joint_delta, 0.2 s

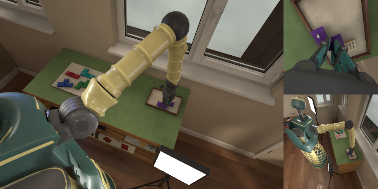R joints 153 61 -61 105 1 -10 -77, 217 -846 63, 0 0 -100, 0 -100 0, 13. Torso joints 832. Base. Camera -308 -286 1200, 48 -31 -82, -47 -88 6

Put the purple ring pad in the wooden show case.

R495506505495498501501487 B500500500
